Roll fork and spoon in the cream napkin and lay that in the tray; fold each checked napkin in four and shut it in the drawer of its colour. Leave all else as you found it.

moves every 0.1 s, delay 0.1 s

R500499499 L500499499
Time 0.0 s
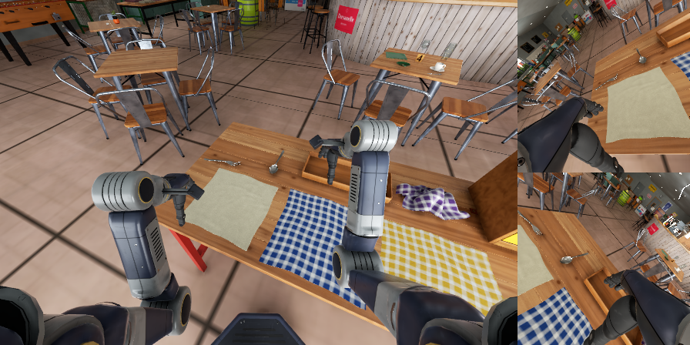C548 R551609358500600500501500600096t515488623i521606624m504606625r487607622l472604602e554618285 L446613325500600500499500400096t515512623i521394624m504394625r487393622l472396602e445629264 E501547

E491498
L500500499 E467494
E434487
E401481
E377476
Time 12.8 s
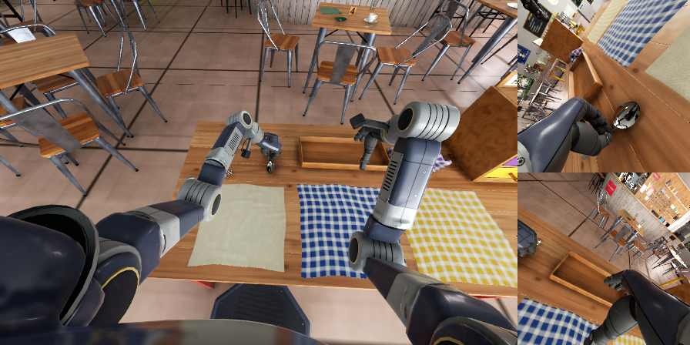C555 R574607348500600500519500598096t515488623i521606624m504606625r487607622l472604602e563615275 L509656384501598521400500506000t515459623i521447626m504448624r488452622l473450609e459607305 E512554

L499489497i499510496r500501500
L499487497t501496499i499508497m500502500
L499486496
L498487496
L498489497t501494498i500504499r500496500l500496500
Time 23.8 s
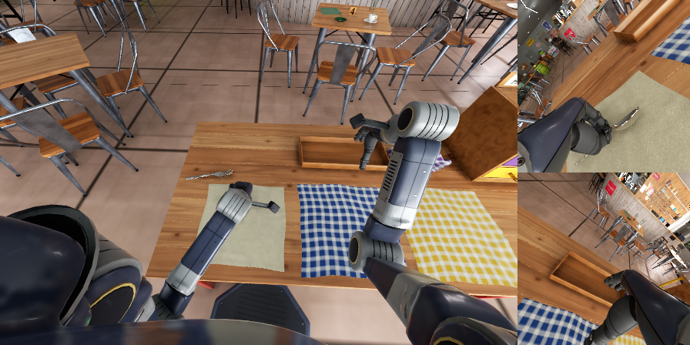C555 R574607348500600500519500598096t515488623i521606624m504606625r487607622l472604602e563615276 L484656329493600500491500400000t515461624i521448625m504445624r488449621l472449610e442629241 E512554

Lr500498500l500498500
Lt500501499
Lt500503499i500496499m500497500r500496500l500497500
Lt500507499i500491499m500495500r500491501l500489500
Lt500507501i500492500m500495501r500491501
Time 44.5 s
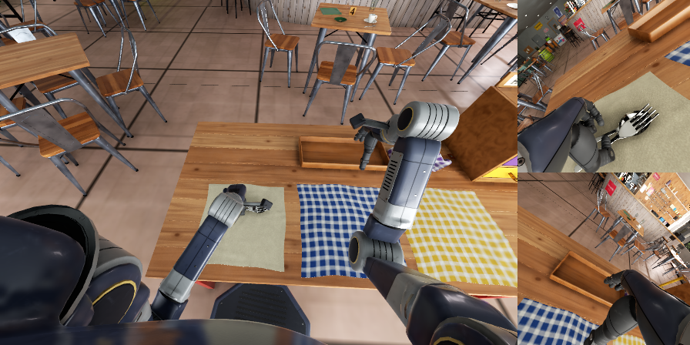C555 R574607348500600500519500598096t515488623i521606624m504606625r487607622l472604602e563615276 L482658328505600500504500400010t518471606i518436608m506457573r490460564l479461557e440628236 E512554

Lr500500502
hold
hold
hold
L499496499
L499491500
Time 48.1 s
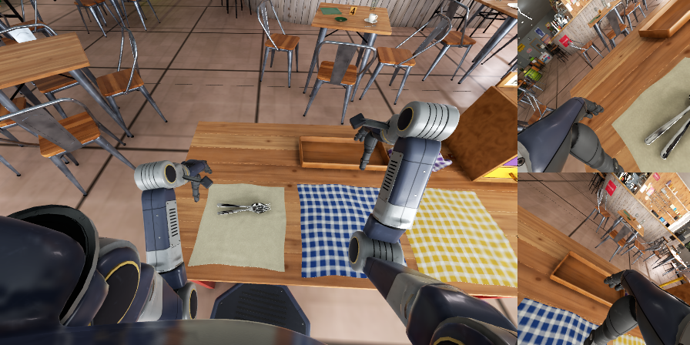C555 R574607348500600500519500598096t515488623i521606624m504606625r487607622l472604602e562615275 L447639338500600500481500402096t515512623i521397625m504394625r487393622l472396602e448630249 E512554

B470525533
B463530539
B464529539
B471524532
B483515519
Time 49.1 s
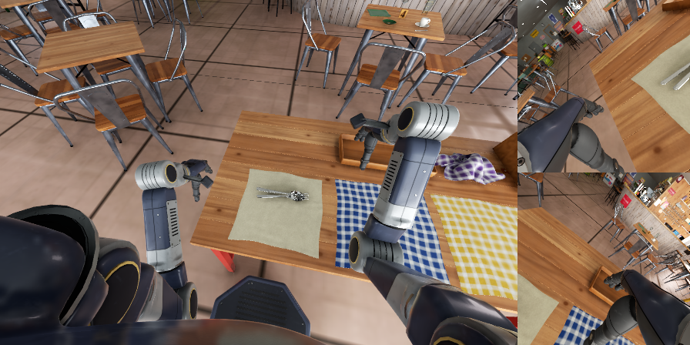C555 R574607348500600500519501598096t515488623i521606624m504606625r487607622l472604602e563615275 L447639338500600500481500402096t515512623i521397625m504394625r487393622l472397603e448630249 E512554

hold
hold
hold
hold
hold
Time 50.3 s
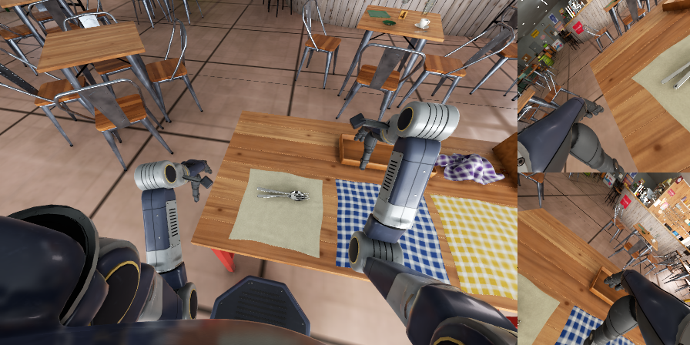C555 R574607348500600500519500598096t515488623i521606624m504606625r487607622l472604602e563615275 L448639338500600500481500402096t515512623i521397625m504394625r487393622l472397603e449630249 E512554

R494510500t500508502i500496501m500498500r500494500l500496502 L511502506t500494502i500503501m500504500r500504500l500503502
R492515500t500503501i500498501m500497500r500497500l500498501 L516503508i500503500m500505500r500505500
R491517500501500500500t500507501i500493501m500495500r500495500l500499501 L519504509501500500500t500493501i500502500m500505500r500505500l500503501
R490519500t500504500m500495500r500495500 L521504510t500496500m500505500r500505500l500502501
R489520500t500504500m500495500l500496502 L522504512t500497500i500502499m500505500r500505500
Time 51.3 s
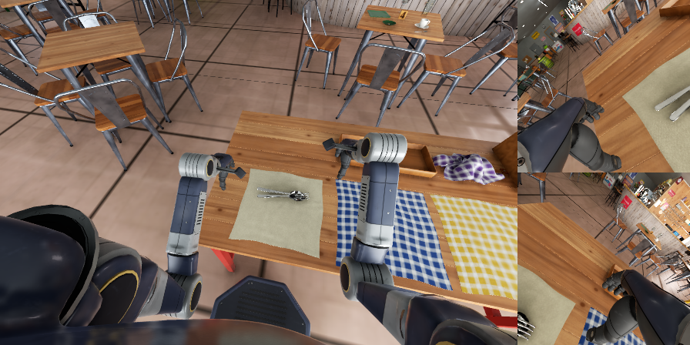C555 R563628350500600501519499598077t515501625i521593626m504594625r488592622l473593608e557624262 L470644351500600501481501402080t515499625i521398625m504408625r488408622l472405607e450630258 E512554

R487524501501500500500t500504500i500493500m500495500r500495500l500494501 L526504514t500496500m500505500r500505500l500506502
R488523501t500504500i500497500m500495500r500495500l500494501 L524505514501500500500t500496500m500505500r500505500l500506501
R489523501501500500500t500507500i500494500m500495500r500495500l500492501 L524505513t500496500m500505500r500505500l500509501
R489522501t500504500m500495500r500495500 L523505512501500500500t500496500m500505500r500505500
R490520501t500507500i500493500m500495500r500495500l500494500 L521504510t500493500m500505500r500505500l500506500
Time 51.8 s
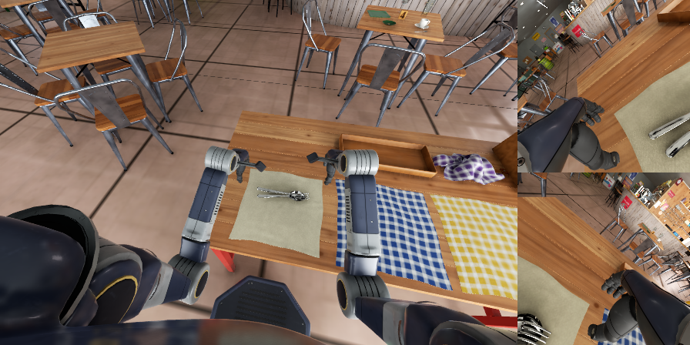C555 R557641351500600503519497598062t515509625i521585626m504586625r488584622l472584609e555626255 L483647359500600502481502402070t515492625i521398626m504416625r488416622l472416609e453629266 E512554

R491517501501500500500t500503500i500497500m500495500r500495500 L519503509t500496500m500505500r500505500
R492514501t500507500i500493500m500492500r500495500l500495500 L516503508501500500500t500493500m500505500r500505500l500506500
R493512500t500503500m500495500r500495500l500496500 L513502506t500497500m500505500r500505500l500504500
R495509499t500504500m500495500r500496500 L510501505t500497500m500505500r500504500
R497505499t500504500i500496500m500496500l500499500 L505500503t500497500r500503500
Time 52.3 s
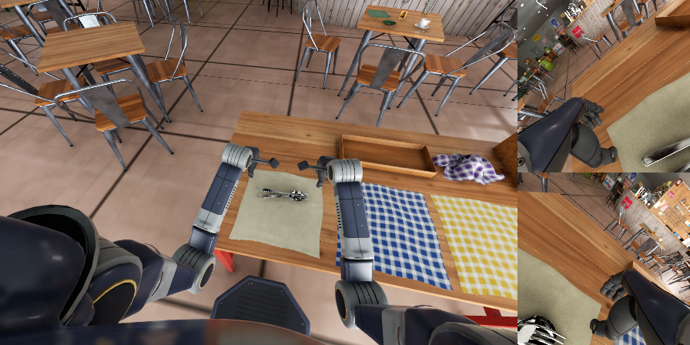C555 R553649352500600503519497598047t515515625i521577626m504578625r488576622l472577609e554627252 L492649363500600503481503402059t515485625i521398626m504424625r488424622l472423609e456627270 E512554

Rt500504500
Rt500508499i500494499 L500499499t500497500
Rt500502500i500499500 Lt500499500i500499500m500501500r500492500l500491500
Ri500501500 Lt500495499i500502500m500502499l500492500
Lt500498500i500505500m499500500r500502500l500502500
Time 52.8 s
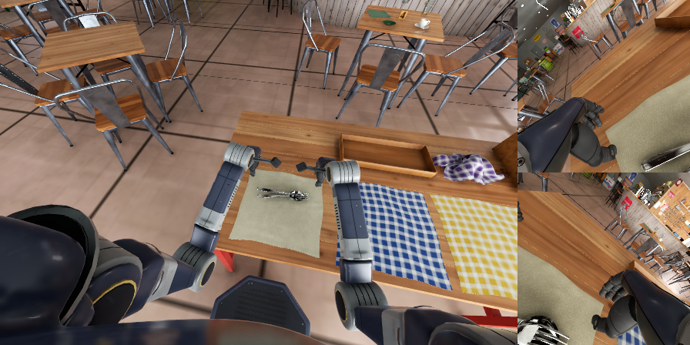C555 R553649352500600503519497598038t515521624i521573626m504574625r488575622l472577609e554627252 L492649364500600503481503402054t515482624i521399626m504426625r488419622l472416609e456627271 E512554

Li500511500m500499500r500505500l500505500
R500498499 Li500511499l500505500
Li500510500r500502500l500502500
Li500511500
Li500512500
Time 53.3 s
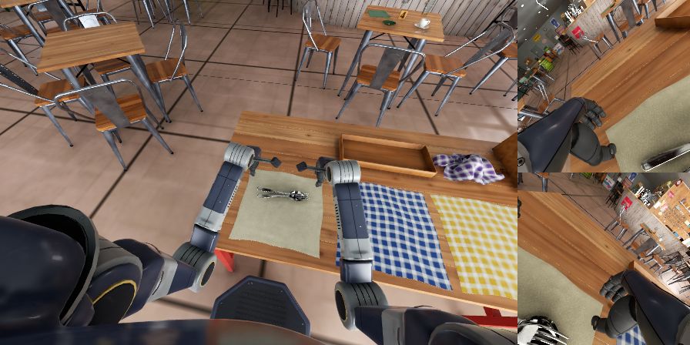C555 R553649352500600503519497598039t515520625i521574626m504574625r488575622l472577609e554627252 L492649364500600503481503402045t515481625i521415626m504426625r488425622l472422609e456627271 E512554

Li500511500
Lt500496499i500499500m500501500
R500501499r500499500 L500501499t499500500i500503500r500501500l500501500
R499504499 L499504499t500497500
R499507499i500499500m500499500l500499500 L499507499t500494499i500507499m500502500
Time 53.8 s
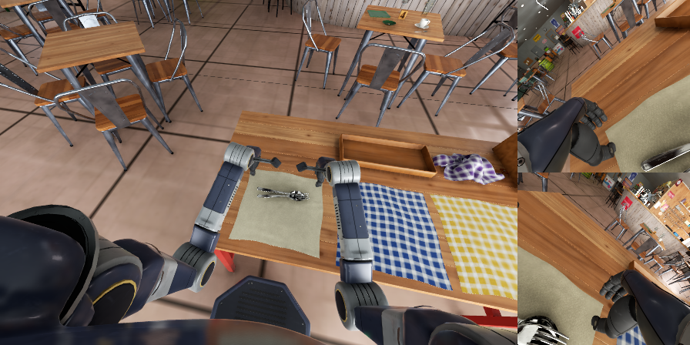C555 R553650352500600503519497598039t515520625i521574626m504574625r488575622l472577609e554627251 L492650364500600503481503402039t515479624i521424626m504426625r488426622l472423609e456627270 E512554

R499508499 L500508499t500499500i500501500m499500500
R500509499t500501500r500499500 L500509498t500502500i500501500l501501500
R500510498 L500510498
R501510498i500499500l500499500 L500510498m500501500r500501500
R501510499 L500509499
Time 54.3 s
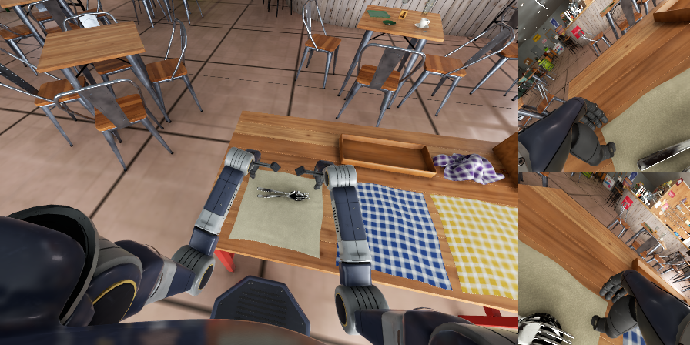C555 R553655351500600503519497598038t515521625i521573626m504573625r488574622l472576609e554628249 L492655363500600503481503402037t515479624i521427625m503427625r488426622l473424609e455628268 E512554

R500508499m500499500r500499500 L500508499t500498500i500501500m501500500r500501500l500501500
R500506499 L500506499t500500501m501500500
R499504499 L500504499t500500501
Lt500501500
hold
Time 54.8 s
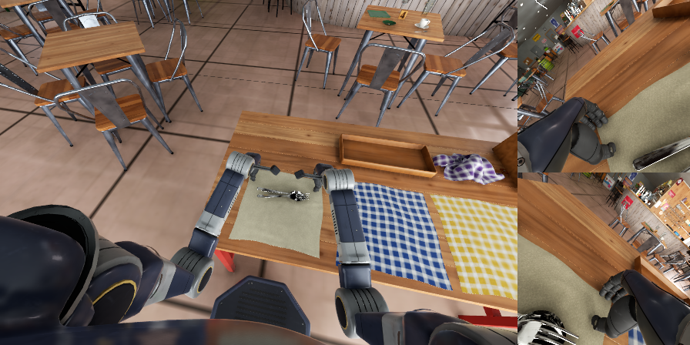C555 R553658352500600503519497598036t515521625i521573626m504572625r488573622l472575609e554628249 L492658363500600503481503402036t515478625i521428625m505427625r488427622l473425609e455628268 E512554

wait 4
R500500499t500501500
hold
hold
R500501499 L499500499
R500502499i500499500r500497500l500496500 L499501499t500498500i500502500m499503500r500503500l500502500
Rt500506499i500497500m500499500r500494500l500493500 Lt500495499m500501500r500506500l500505500
Rt500502500m500498500r500498500l500498500 L500501499t501487497i500506499m500503499l500505500
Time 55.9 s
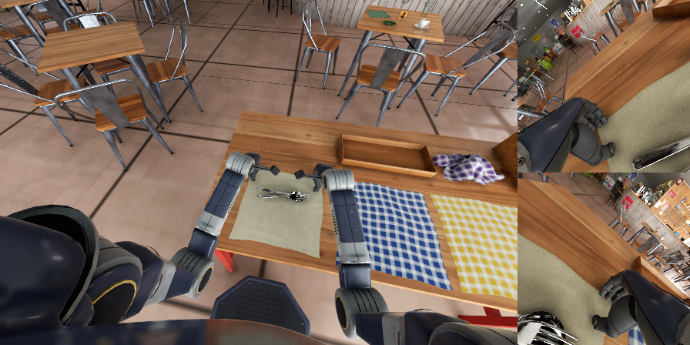C555 R553658352500600503519497598035t515522625i521572626m504572625r488571622l472573609e554628249 L492658364500600503481503402034t515478624i521429625m504429625r488428622l473426609e455628268 E512554

Rt500506499i500497499r500496500l500497500 Lt501480495i500510498m500504499r500504500l500504500
R500502499t501511498i500494499m500497499r500497500l500497500 Lt501486497i500507498l500503500
R500502498t502519496i500491498m500495499 L500500498t501486496i500508498m500505499r500503500l500503500
R500501497t502517496i500492498r500498500 Lt499511504i501497502m500501501r500501500l500501500
R499500497t502518493i500490497m500493498r500497500l501497500 L499499497t499510504i500496502m500499501r500503500l500503500
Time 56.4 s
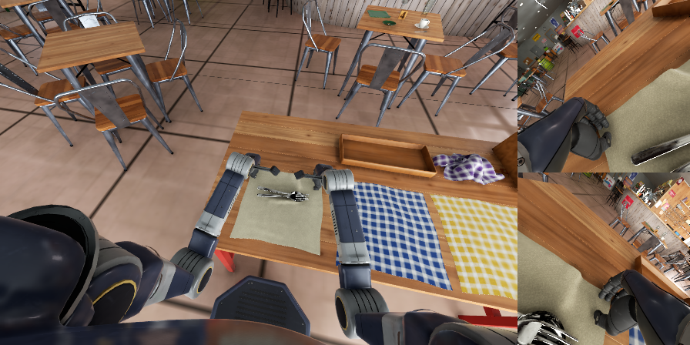C555 R553659351500600503519497598014t516536622i521563624m504568624r488566622l472568609e554628248 L492659363500600503481503402006t517458620i521439623m504434624r488434622l472432609e455628267 E512554

R499499497t501512496i500492498m500494499r500496500l500496500 L499499497t499503502i500500501m500500501r500503500l500503500
R499499497t498486505i500506503m500501502r500498500l500498500 L499500496t499504501i500499500m500499500
R499499497t498491504i500504502m500502501r500498500l500498500 L499500496t500495499i500504499m500502500r500503500l500503500
R499500497t498487505i500503502m500500502 L499500496t501486496i500508498m500505499
R499500496t500499501m500499500r500497500l500497500 L499500496t502477491i500513496m500508498
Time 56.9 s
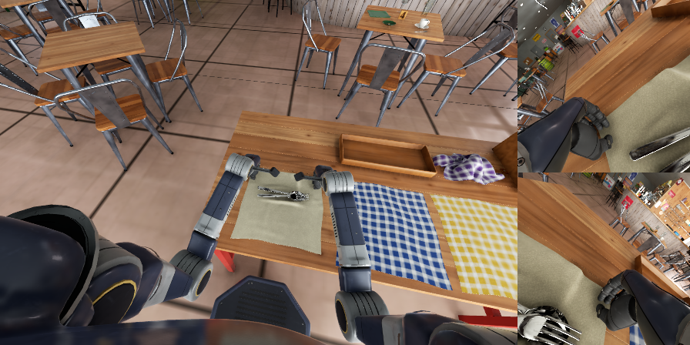C555 R552659350500600503519497598011t515537623i521562625m504565625r488562622l472564609e553629247 L492659362500600503481503402013t516464623i521438624m504434625r488438622l472436609e454629266 E512554

R499500496t501510497i500495498m500497499 L500499497i500511497m500507498r500502500l500502500
R499501496t502522492i500488496m500494498r500497500l500497500 L500499497t502487494i499508497m500505498r500503500l500503500
R500500497t503523490i499487495m500493497 L499499497i499509497m500503499
R500499497t502515493m500495498 L499499497t499513506i500498502m500499503r500502500l500502500
Rt502512494m500497499r500498500l500498500 Lt499513506i500500502m500500503
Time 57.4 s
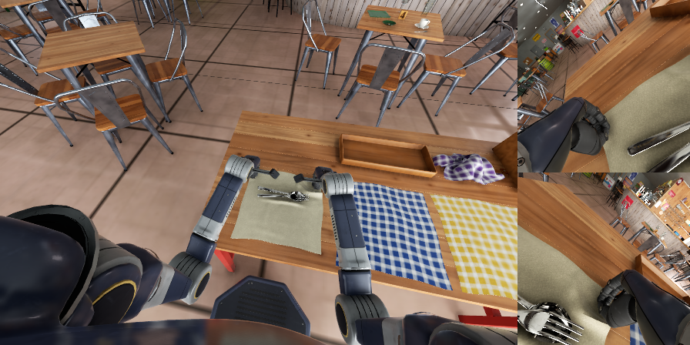C555 R552659348500600503519497598000t515549619i521557624m504557623r488558622l472560609e553629245 L491659360500600503481503402000t516451619i521443624m504442622r488442622l472440609e453629265 E512554

Rt500488505i501500502m500500503l500499500 Li500501501m500501502r500501500
Rt500491505r500495500l500495500 Lt500497500i500502500m500501500r500504500l500504500
Rt500493504i501499501m500499502r500495500l500495500 Lt502484494i500508497m500504498
Rt500500502i500496501m500496501r500495500l500495500 Lt503474489i499512495m500506497r500504500l500504500
Rt500502501m500495500r500495500l501495500 L500500499t503477489i499512495m500506497
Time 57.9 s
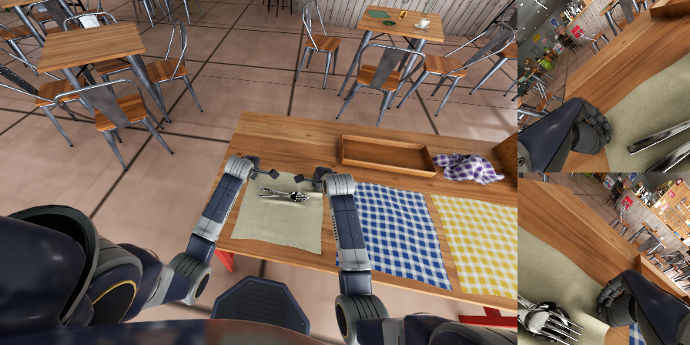C555 R552659348500600503519497598000t515542624i521556625m504556625r488553622l472555609e553629245 L491659360500600503481503402000t515454622i521445625m504444624r488446622l472444609e454629265 E512554

Rt500503501i500494500m500495500r500495500l501495500
Rt500505500i500493498m500494499r500496500 Lt501506503i500501501m500500502r500504500l501504500
Ri500493498m500495500l500497500 Lt501505504i500503501m500502502r500505500l501506500
Rt501506498m500498499 Lt501503503i500504500r500505500
R500502498t502519493i498487495m500494497r500499500 Lt501498501i500506499m500505500
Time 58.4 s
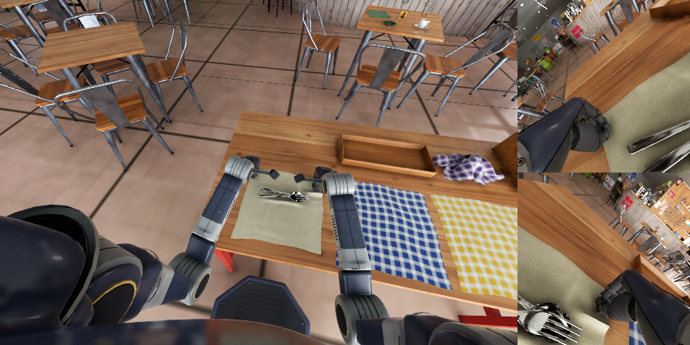C555 R552658348500600504519496598000t515543625i522552626m504550626r488548622l472549609e553629246 L492659360500600503481503402000t514456624i521445626m504446625r488451622l472449610e454629265 E512554

Rt503530487i497481492m501492495 Lt501497500i500507499m500506500
Rt504532485i497480491m501491495 Lm500506500
Rt504530486 Lt501493498i500505498m501502499
Rm500491496 Lt502481493i499510496m501504497
Lt504471488i498515494m501507496
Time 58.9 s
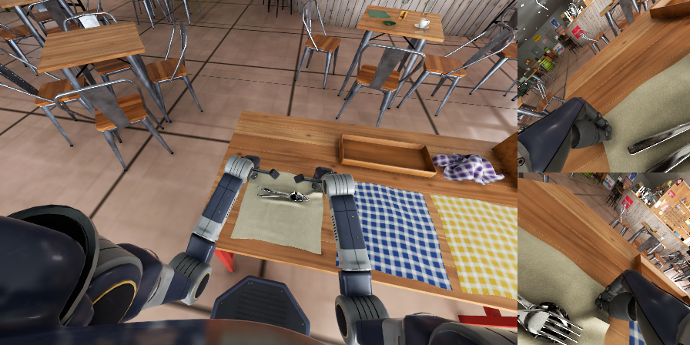C555 R552659348500600503519497598000t514547624i523550626m505549625r488547622l472549609e553629245 L491658360500600503481503402000t514456625i521447626m504450626r488453622l473451609e454629265 E512554

Lt504468485i498518492m501509495
hold
hold
hold
hold
hold
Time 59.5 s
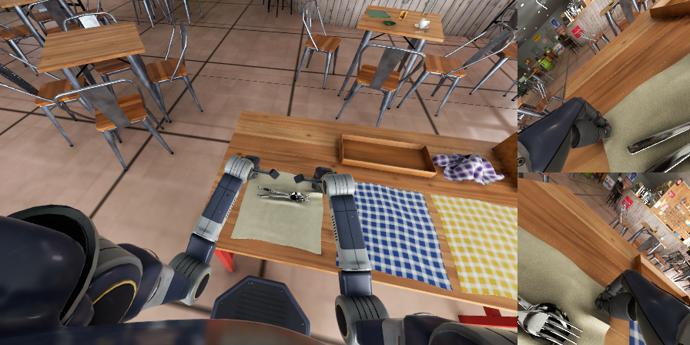C555 R552659348500600504519496598000t514547624i522550626m504549625r488547622l472549609e553629245 L491658360500600503481503402000t514452624i521446626m505450626r488453622l473451609e454629265 E512554

hold
hold
hold
hold
hold
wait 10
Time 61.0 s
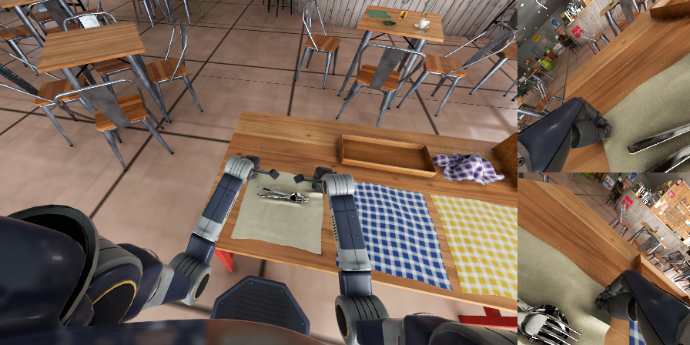C555 R552659348500600504519496598000t514547624i522550626m504549625r488547622l472549609e553629245 L491658360500600503481503402000t514452624i521446626m505450626r488453622l473451609e454629265 E512554

hold
hold
hold
hold
hold
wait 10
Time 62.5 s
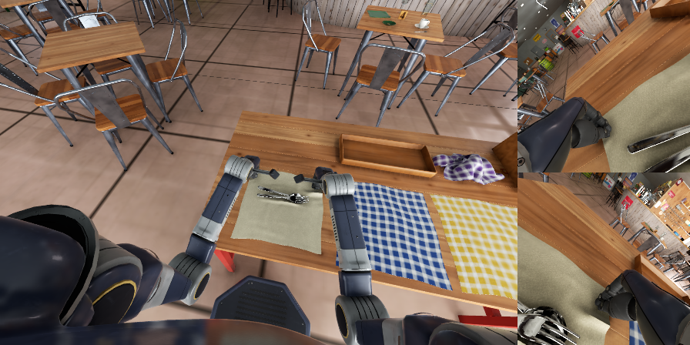C555 R552659348500600504519496598000t514547624i522550626m504549625r488547622l472549609e553629245 L491658360500600503481503402000t514452624i521446626m505450626r488453622l473451609e454629265 E512554

hold
hold
hold
hold
hold
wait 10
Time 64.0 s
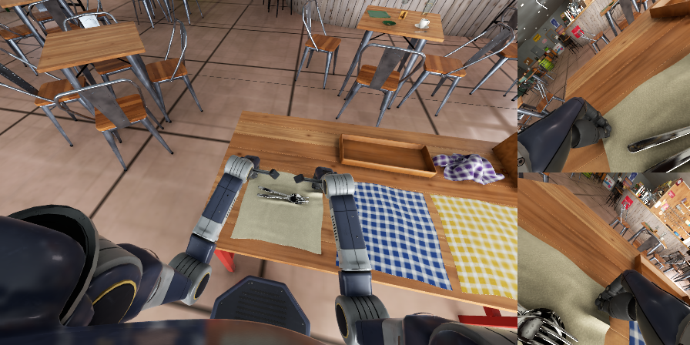C555 R552659348500600504519496598000t514547624i522550626m504549625r488547622l472549609e553629245 L491658360500600503481503402000t514452624i521446626m505450626r488453622l473451609e454629265 E512554

hold
hold
hold
hold
hold
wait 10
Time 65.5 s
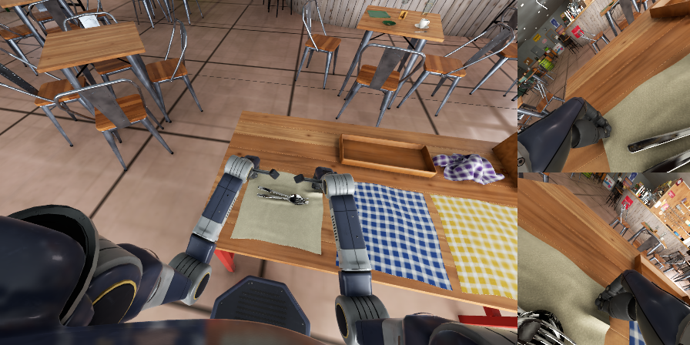C555 R552659348500600504519496598000t514547624i522550626m504549625r488547622l472549609e553629245 L491658360500600503481503402000t514452624i521446626m505450626r488453622l473451609e454629265 E512554

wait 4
R500500499 L500500499
R500497500t504524489i497484493m501493497r500501500l500501500 L500497499t504476489i499517493m500507496r500499500l499499500
R500493500t503512495i498491496m501497498r500502500l500503500 L500493499t502489495i499511496m500503498r500497500l499497500
R500491500t502494499i499503499m500506499r500507499l500507500 L500491499t501507500i500497500m499495500r500492500l499492500
R500491499t502495500i500500499m500502499r500504500l500504500 L499492499i497500499m500498499r500495500l500495500
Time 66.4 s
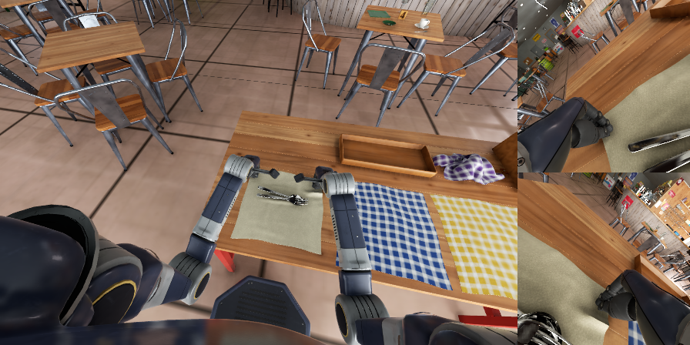C555 R552657348500600503519497598000t514546624i522552626m504549626r488548622l472550609e553629246 L491657360500600503481503402000t515452624i524447626m504449626r488451622l472449609e454629265 E512554

Rt501488500i500510500m500509500r500508500l499510500 Lt501514500i499493499m500492499r500489500l500490500
Rt501494501i500503500m500504501l500505500 L500498500t500507501i499499499m500497500r500497500l501497500
Rt501488500i500510500m500511500r500508499l500509500 L500499500t500512500i499490500m500490500r500491500l501492500
R500500500499500500500t500496500i499502500m500504500r500505500l501504500 L500499500t500504500i499496500m500496500r500497500l500496500
Rt500489500i500510500m500511500r500512500l500508500 L500499500499500500500t500511500i500489500m500489500r500489500l500492500
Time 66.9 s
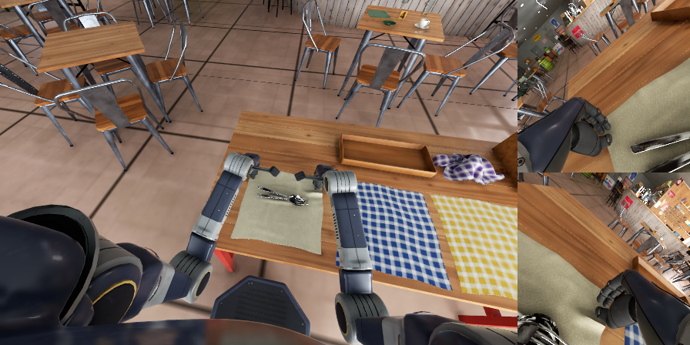C555 R552655348500600503519497598011t515534624i521560625m504560625r488558621l472561609e553629247 L491655360500600503481503402011t515466624i521440625m504440625r488440622l473439609e454629266 E512554

R500499500t500497500i500503500m500503500r500505501l500504500 Lt500503500i500497500m500497500r500497500l500496500
Rt500490500i500510500m500510500r500511500l500510500 L500500500t500510500i500490500m500490500r500490500l501490500
Rt500484500i500515500m500515500r500515500l500513500 Lt500516500i500485500m500485500r500489500l500487500
R500501500t500480500i500520500m500517500r500516500l500518500 L500501500t500520500i500480500m500483500r500481500l499480500
R500503500t500485500m500514500r500514500l501513500 L500503499t500515500m500486500r500485500l500485500
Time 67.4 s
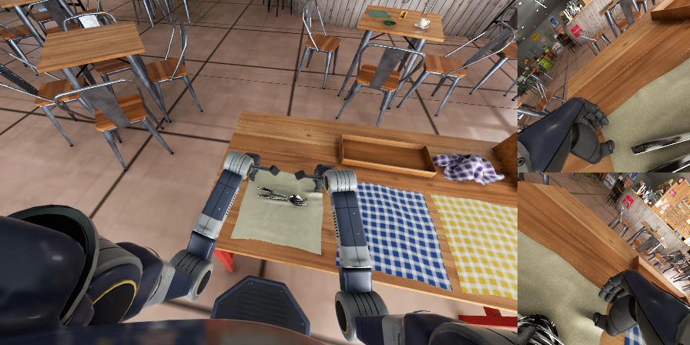C555 R552655348500600502519498598042t515519625i521575626m504576625r488576622l472576610e553629247 L491655360500600502481502402042t515481624i521424626m504424625r488426622l473424610e454628266 E512554

R500505499r500508500 L500505499
R499506499l501502500 L500506499l501498499
R499505499l500503500 L500505499
R500505499499500500500 L500504499
hold
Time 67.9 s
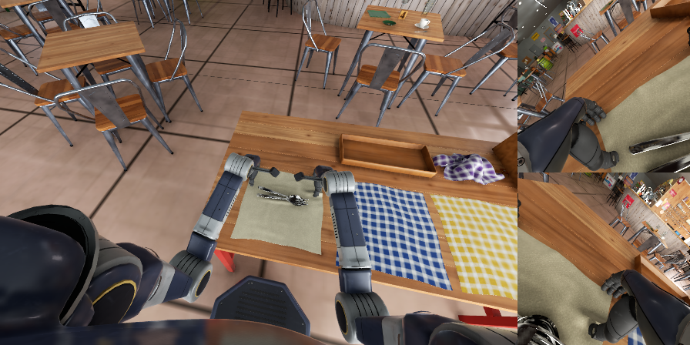C555 R552658348500600502519498598063t515507624i521586626m504586625r488586622l473588609e553629246 L492658360500600502481502402064t515493624i521414625m504414625r488414622l473412609e454629266 E512554

hold
hold
Rt500504500i500499500m500499500r500495500l500494500 L499500499t500497500i500501500m500501500r500506500l500506500
R500500498t500511500i500496500m500497500 Lt501492500i500504500m500502500
Rt501518499i500492500m500495500r500495500 Lt500497500i500501500m500501500
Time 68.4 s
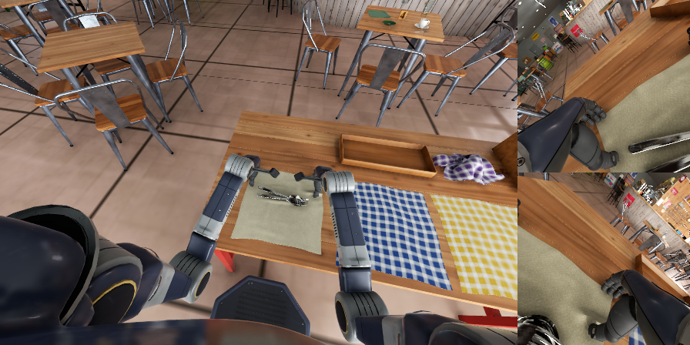C555 R552659348500600501519499598060t515510624i521585626m504585625r488583622l473583610e553629247 L491658360500600502481502402061t515491624i521415625m504415625r488418622l473417609e454629266 E512554

Rt501517498i500491499m500494499r500497500l500498499 Lt500492500i500504500m500502500r500502500l500502500
Rt501514498i500491499m500493499r500494500l500495500 L500500499t500499500i500501500m500501500r500502500
R499500499t500506499i500494499m500493499r500492500l500493500 L500500498t500494500i500504500m500502500l500502500
R499500498t499501500m500496500r500494500 Lt500499500i500501500m500501500l500501500
R499499497t499494501i500501500m500500501r499500500l499500500 L499500497t500493500i500504500m500502500r500502500l500502500
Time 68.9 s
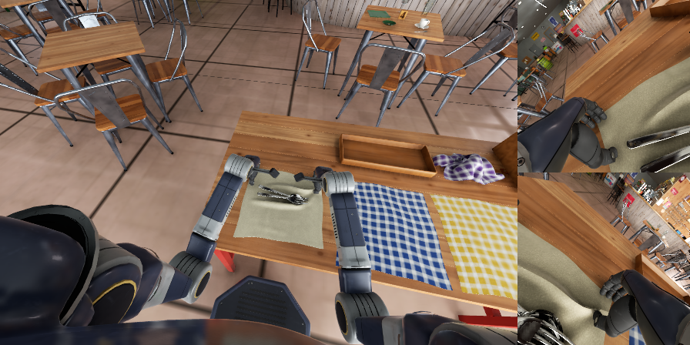C555 R552659348500600501519499598032t516528623i521574625m504575624r488574622l473576609e553629246 L491658360500600502481502402052t515485624i521419625m504417625r488421622l473419609e454629265 E512554

Rt499490502i500503501m500502501r500503500l500503500 Lt500499500m500503500r500501500l500501500
R499500498t499489502i500504501r500504500l500504500 L499500498i500503500m500505500
R499500498t500494501i500501501m500499500r500501500l500501500 L500500498t500499500i500504500m500505500r500502500l500502500
R499501497t500496500i500499500r500499500l500499500 L500500498i500503500m500505500
R500501497t500503500m500499500r500494500l500494500 L500500497t500493499i500504500m500501500r500505500l500504500
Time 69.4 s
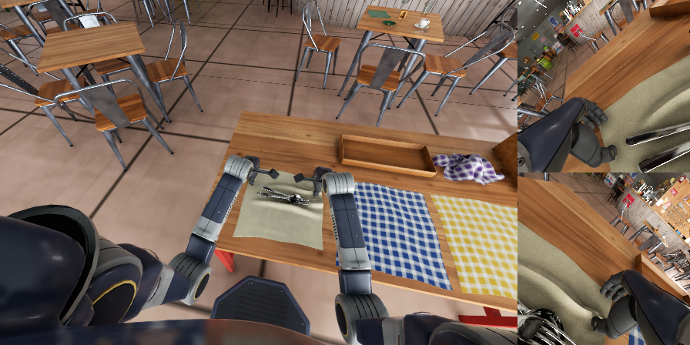C555 R552658347500600502519498598042t515519624i521576626m504576625r487577622l472579609e553629246 L491658359500600502481502402044t515482624i521424625m504423625r488423622l473422609e453629264 E512554

R500501497t500509499i500497500m500499500 Lt500498500m500503500r500503500l500502500
Rt500503500i500498500r500495500l500495500 L500500498t500493499i500505499r500506500l500505500
Rt500508498i500495499m500497499r500497500l500497500 Lt501485497i500509498m500506499l500505500
Rt500496500i500499500m500498500r500503500l500503500 Lt500499500i500501500m500501500r500502500l500503500
Rt500498500i500498500m500497500r500501500l500501500 Li500499501m500502500r500499500l500499500
